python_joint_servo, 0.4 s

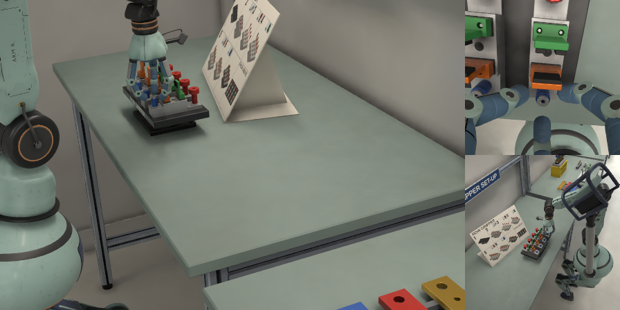R joints -19 -16 123 -4 62 136, 280 92 119, 1 1 -100, -43 -91 -1, 31, tips 0 -23 147, 22 12 148, -20 11 146. Torso joints 154. Base. Camera -150 -1494 724, 33 84 -43, 92 -39 -6
arm.servo_j([-0.334, -0.280, 2.142, -0.070, 1.080, 2.370])
arm.gripper.move(0.031)
arm.move_thumb(0.000, -0.023, 0.147)
arm.move_index(0.022, 0.012, 0.148)
arm.move_middle(-0.020, 0.011, 0.146)
torso.move(0.154)
base.move(0.000, 0.000, 0.000)

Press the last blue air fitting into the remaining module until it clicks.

arm.servo_j([-0.338, -0.275, 2.122, -0.072, 1.108, 2.373])
arm.gripper.move(0.029)
arm.move_thumb(0.000, -0.020, 0.147)
arm.move_index(0.018, 0.010, 0.147)
arm.move_middle(-0.018, 0.010, 0.146)
